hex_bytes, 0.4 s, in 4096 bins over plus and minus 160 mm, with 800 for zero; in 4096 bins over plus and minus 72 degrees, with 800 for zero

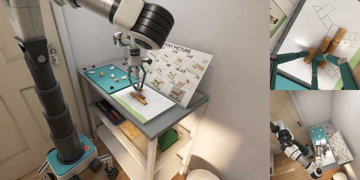R 14 483 757, 7 99 -9, -77 0 -63, 13, tips 0 -29 199, 5 1 200, -5 1 200. Base. Camera 532, 0 55 84, 100 0 0

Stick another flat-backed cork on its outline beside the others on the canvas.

7DB8018EA8007FF7F2E9F8008397F27B07D97E28477DB7DE800800800
